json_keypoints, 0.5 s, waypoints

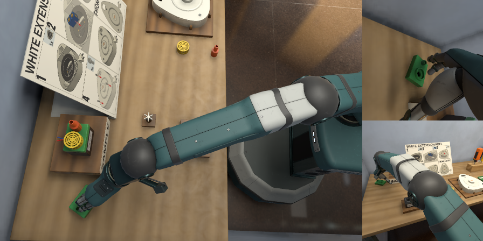R 755 330 58, 17 -24 -96, 67 74 -6, 96, tips 15 -12 123, 24 126 114, 4 106 125. Camera 604 366 769, -3 -32 -95, -99 -11 7
{"arm": {"points": [734.4, 358.2, 172.7, 716.3, 286.8, 61.7, 793.7, 372.9, 54.3], "thumb": [15.2, -12.4, 122.9], "index": [23.9, 126.1, 113.5], "middle": [4.0, 106.2, 125.3]}}

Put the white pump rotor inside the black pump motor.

{"arm": {"points": [733.4, 356.5, 146.3, 717.0, 284.8, 35.2, 793.7, 371.5, 28.4], "thumb": [15.0, -11.9, 123.1], "index": [24.1, 129.3, 111.2]}}
